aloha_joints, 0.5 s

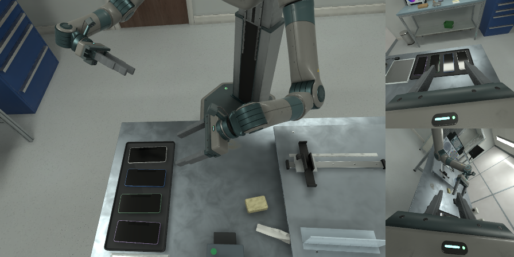R joints 61 15 -40 66 115 -86 67, 668 40 310, -31 91 -29, 61 42 67, 45. L joints 27 38 -1 98 -109 76 -32, 709 350 198, 59 -55 -58, -68 -73 0, 93. Torso joints 805. Camera 904 730 929, -31 -47 -83, -73 67 -10
[0.469, 0.664, -0.017, 1.702, -1.900, 1.321, -0.552, 0.72, 1.058, 0.270, -0.700, 1.150, 2.009, -1.506, 1.178, 0.35, 0.805]

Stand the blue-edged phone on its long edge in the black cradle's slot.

[0.564, 0.507, -0.140, 1.377, -1.983, 1.195, -0.774, 0.68, 1.110, 0.170, -0.709, 0.897, 1.996, -1.638, 0.814, 0.23, 0.805]
